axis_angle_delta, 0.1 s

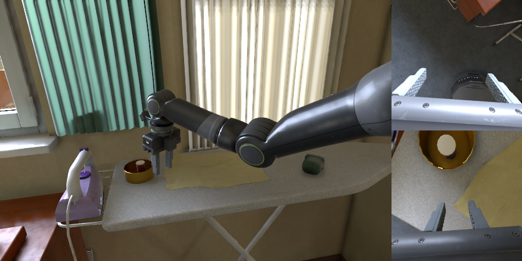R 700 -281 950, 11 -1 -99, -9 -100 0, 41. L 641 235 896, 0 0 -100, 0 -100 0, 110. Camera 193 231 1342, 55 -75 -36, -82 -57 -5

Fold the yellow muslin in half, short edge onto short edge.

right position: -1.9 0.2 -0.9; rotation: 0.07 1.00 0.00 6.1
left position: 0.0 0.0 0.0; rotation: -0.21 -0.98 0.05 0.1
